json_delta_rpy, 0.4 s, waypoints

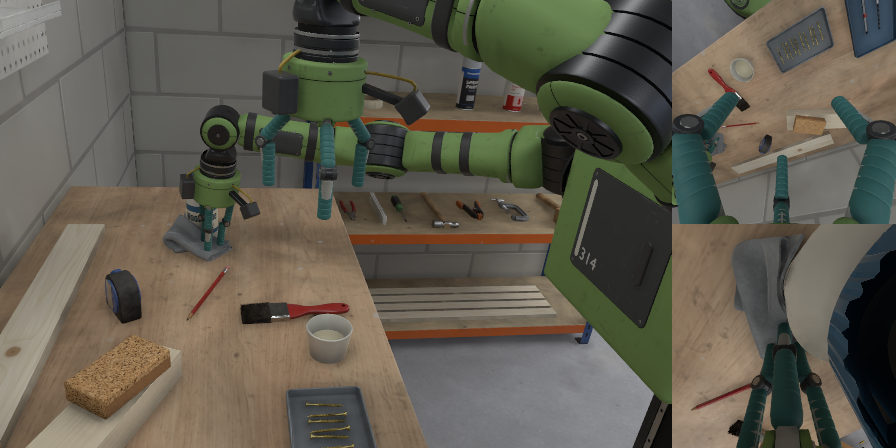R 611 -465 28, 10 -10 -99, -28 -96 7, 23. L 476 -36 301, 0 0 -100, 0 100 0, 102. Camera 558 530 538, -17 -89 -43, -99 15 7

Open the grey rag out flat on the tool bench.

{"right": {"position": {"x": 0.1, "y": 0.0, "z": -11.8}, "rotation": {"roll": 0.6, "pitch": -0.3, "yaw": 0.3}}, "left": {"position": {"x": 0.2, "y": -0.1, "z": -0.1}}}
